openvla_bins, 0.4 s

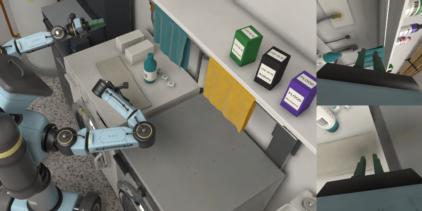R -149 -13 1773, 51 30 81, 47 69 -55, 22. L -268 -396 1691, 96 -26 4, -2 -23 -97, 23. Camera 1422, 3 -64 -77

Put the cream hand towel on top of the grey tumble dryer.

128 128 128 128 128 128 50 127 155 168 207 79 174 53
